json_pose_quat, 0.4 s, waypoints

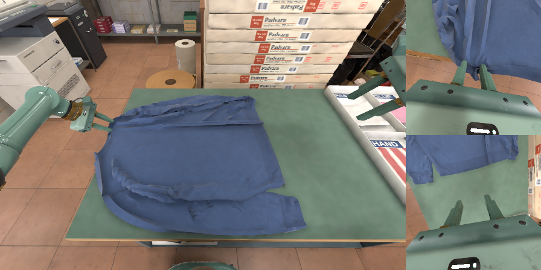R 466 -382 1081, 27 25 -93, 96 1 28, 50. L 624 388 846, 30 -47 -83, -94 0 -34, 30. Base. Head 0 50. Camera 153 0 1343, 64 0 -77, 0 -100 0
{"right": {"position": [0.466, -0.382, 1.081], "rotation": [0.011, 0.680, 0.710, 0.184], "gripper": 0.050}, "left": {"position": [0.624, 0.388, 0.846], "rotation": [0.049, 0.646, -0.706, 0.288], "gripper": 0.030}, "base": [0.000, 0.000, 0.000], "head": [-0.001, 0.873]}

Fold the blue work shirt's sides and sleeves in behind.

{"left": {"position": [0.622, 0.392, 0.855], "rotation": [0.048, 0.645, -0.706, 0.288], "gripper": 0.033}}
